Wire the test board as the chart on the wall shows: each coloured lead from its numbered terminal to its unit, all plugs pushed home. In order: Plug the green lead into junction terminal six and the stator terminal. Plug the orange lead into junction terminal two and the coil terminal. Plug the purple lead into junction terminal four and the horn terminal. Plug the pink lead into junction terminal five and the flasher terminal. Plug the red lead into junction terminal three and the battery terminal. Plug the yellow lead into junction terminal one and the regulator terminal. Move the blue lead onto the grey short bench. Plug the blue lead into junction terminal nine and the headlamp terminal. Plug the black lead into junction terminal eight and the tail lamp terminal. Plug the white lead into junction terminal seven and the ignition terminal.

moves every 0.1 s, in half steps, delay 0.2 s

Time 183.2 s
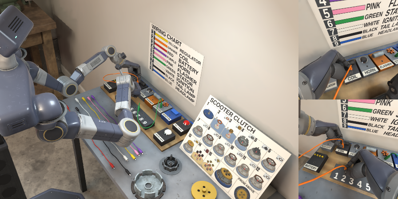C539 R480757580460584537581513557001t513534626i516555627m507544567r490542560l478540554e485719467 L492758610529586459420499440001t514465625i516443627m506456568r490458560l478460555e403738565

R499524496t504535486i504475489e497508497 L498526499t502480493i503520492l501499498
R499524497t504535486m500500497r500501498 L499526497t502478492i504522491m500499497r500499498l500499498
R499524497i504477489m500501498r500501498l500501498 Lt502475490i503525489r500499498
R496520499m500501498 Lt502473489i505526488
R496512501 L501508498t502472488i505527487l500500499
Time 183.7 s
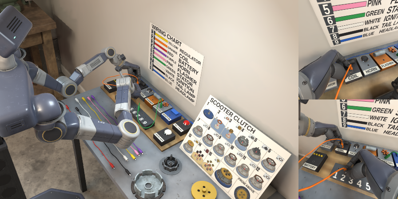C539 R480759579461584538581512558000t513532626i517551625m507544565r490543558l479541552e485720466 L492761610530586459420500440000t516465625i516444626m506456564r490457558l479459552e402739565

R495502502 L499498496
R496498501 L499498496
Rt508532487i504474488
hold
R498500499
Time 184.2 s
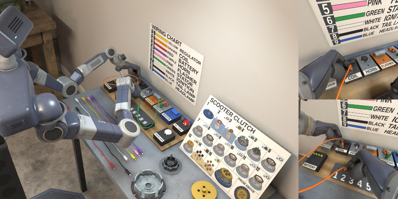C539 R480759580460584537581513557000t510535625i517553626m507545563r490543556l478542551e485720466 L492761610529586459420499440000t515465625i517445626m506455563r490457556l478458551e402739565

Rt510528490i504476490r500500499 Lt502479492i503521491m500500499
Rt510526491i503479491 Lt502485496i502515495r500500499
Rt506517495i502486495 L499498497t501486496i501514495
Rt501503499i501498499r500500501 L501496498t501492497i500507497m500501504r500502502l501501502
R498498499t499499500i499501500 L501496498t500500498i499498498m500502506r500502504l501502506
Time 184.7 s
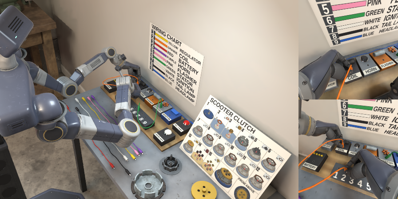C539 R480759580460584537581513557000t510535625i517553626m507545563r490543556l478542551e485720466 L492761610529586459420499440000t515465625i517444627m506455563r490457556l478458551e402739564

Rt500498500i500502500 Lt501504499i500493499m500503508r500502509
Rt500497500i499503500 Lt501504499i499493499m500500508r500501505
R499498497t501495499i499506499m500500502r500499501l500499501 Lt501503500i499494500
Rt504493499i499508499m500499505r500498504 Li499498500r500500502l500500502
Rt504498499i499506499m500499504r500499504l501498505 Lm500500502
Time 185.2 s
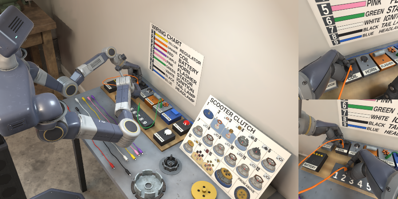C539 R480759580460584537581513557003t509532625i517556627m507545563r490543557l478542551e485719467 L492760610529586459420499440005t515468624i516439625m507458571r490459563l479461557e402739564

Rt504501500i499503500m500499506r500499504l500499503 Li500501500r500500502
R498502499t503508500i500495500m499499508r500499506l501498507 Lt500499500r500500502l500500501
R498510499i500495500
R498512499t501506500i501494500 Ll501500501
R501510498t501500500i501494500 L499498497
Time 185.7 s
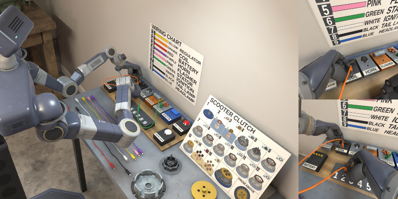C539 R480759580460584537581513557008t514530625i515563626m507543570r490541562l478540555e485720466 L492760610529586459420499440008t515470624i515437625m507457575r490460565l478461559e402739565

R501508498
Rt500507498i500495498m500501499
R498496499t501519494i502487494m501500497r500500498l500501498
R498486499t502529489i504478489r500500497l501500497
R500482500t504531487i505474487m500500497
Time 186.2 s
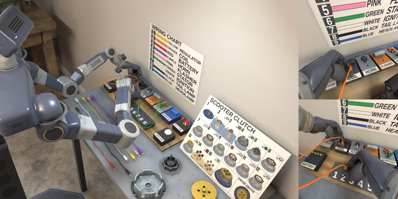C539 R480762580460584537581513557002t515532625i516556626m506543574r490540566l479539559e484721466 L492760610529586459420499440007t515469624i515437625m507457575r490460566l479461559e402739564

R500484500m500500497r500500497l501501497
Rm500500497r500500497l500500497
Rm500500497
Rm500500497r500500497l500500498
hold
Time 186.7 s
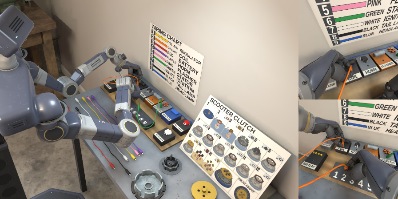C539 R480761580460584536581514557000t513536624i516556625m506544570r490540561l479540555e484720467 L493760610529586459420499440007t515469624i515437625m507457575r490459566l479461559e402739564

Rt507528488m500500497r500501497l500501498
Rt506525489i504476488
R497490501494500494500t503512496i502489496m500500499r500500499l500500499
R494488504482500485500t500499500i500501500m500500502r500499501l500499501
R491480508475500481500t500498500i499502500m500500502e500448557
